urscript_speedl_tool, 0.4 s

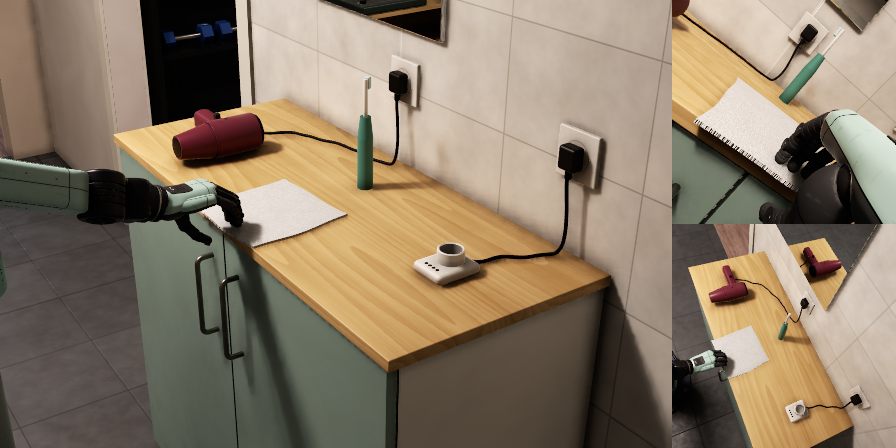R -211 728 1456, 42 86 30, 69 -51 51, 39, tips 15 20 124, 21 74 126, 4 74 125, -12 74 122, -27 76 109. Camera 731, 0 44 90, 100 1 0

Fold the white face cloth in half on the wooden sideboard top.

speedl(in_tool([0.000, -0.012, 0.000, -0.39, 0.00, 0.00]), a=5)
rq_move(161)
set_thumb([0.000, 0.000, 0.000])
set_index([0.000, 0.000, 0.000])
set_middle([0.000, 0.000, 0.000])
set_ring([0.000, 0.000, 0.000])
set_little([0.000, 0.000, 0.000])
